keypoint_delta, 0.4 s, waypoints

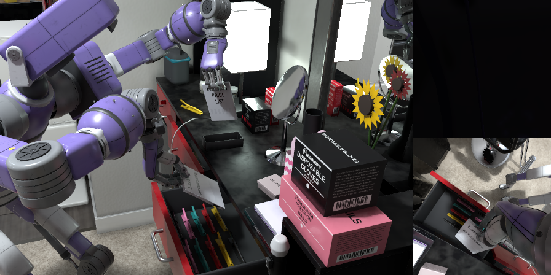R -56 595 897, 75 61 25, -58 79 -19, 3, tips 15 37 123, 20 57 125, 4 53 125, -13 58 120. L 30 483 1222, 22 96 17, 26 -23 94, 3, tips 16 -38 123, 21 -56 125, 4 -55 125, -13 -58 120. Camera 797, 0 47 88, 100 -1 0

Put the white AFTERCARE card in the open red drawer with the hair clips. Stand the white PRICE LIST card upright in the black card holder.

R500500500497503499502496501t501514495i500492497m500493497r500500500 L535493491463514465476505471t502486495i499509496m500505497r500500500
